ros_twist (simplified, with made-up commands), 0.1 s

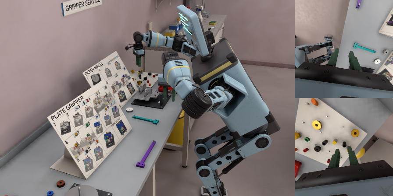R 603 -455 91, -1 1 -100, 51 -86 -1, 25. L 350 269 172, -1 1 -100, 97 -24 -1, 32. Base. Camera 321 1596 828, 10 -89 -44, -99 -10 -1

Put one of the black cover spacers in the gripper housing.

right_twist: {linear: {x: 0.007, y: -0.008, z: -0.068}, angular: {x: 0.00, y: 0.00, z: 0.00}}
right_gripper: {position: 0.025}
left_twist: {linear: {x: 0.000, y: 0.000, z: 0.000}, angular: {x: 0.00, y: 0.00, z: 0.00}}
left_gripper: {position: 0.032}
cmd_vel: {linear: {x: 0.000, y: 0.000}, angular: {z: 0.00}}
